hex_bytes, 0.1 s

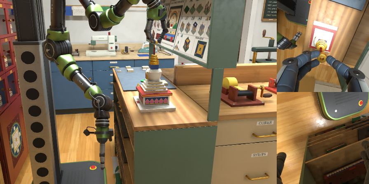R -144 590 962, 4 98 21, 2 -21 98, 126, tips 0 -88 137, 12 87 138, -12 87 138. L 82 98 1125, -1 100 0, 94 1 35, 13, tips 0 16 145, 12 -15 146, -12 -14 147. Base. Camera 1277, 0 30 95, 100 -1 0

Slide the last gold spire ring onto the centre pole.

8008008008008008000008008008008008008008008008007FA7F082C800800800FFA800800800800800800800800800800800800
